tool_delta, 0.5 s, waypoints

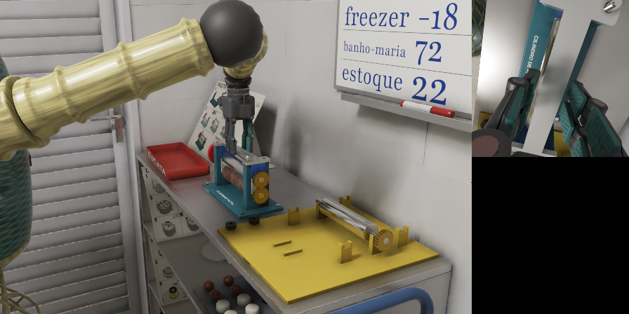R 3 381 1309, 0 100 -1, 91 0 42, 38. Base. Camera 546, -1 30 95, 100 2 0

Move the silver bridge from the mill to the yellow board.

R501500491500500500479 B500500500
